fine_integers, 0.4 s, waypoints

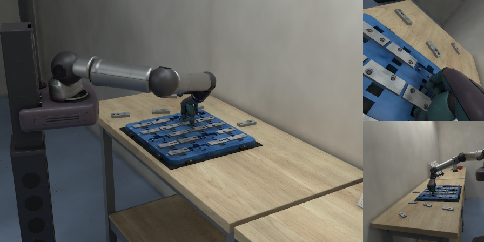R 540 162 27, 0 0 -100, -24 97 0, 17, tips 15 25 123, 15 70 126, 7 43 70, -9 41 63, -19 34 62. Base. Camera -11 -1737 810, 25 90 -37, 96 -26 0
54017,16210,2683,-3769,31179,35,1699,1463,2468,12349,1546,7004,12588,658,4330,7036,-947,4056,6331,-1883,3394,6191,0,0,0

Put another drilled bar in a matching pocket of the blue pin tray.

54131,19042,5536,-3127,31257,27,3615,1488,1126,12451,1520,8190,12537,658,4325,7385,-947,4056,6479,-2051,3680,6082,0,13,-1
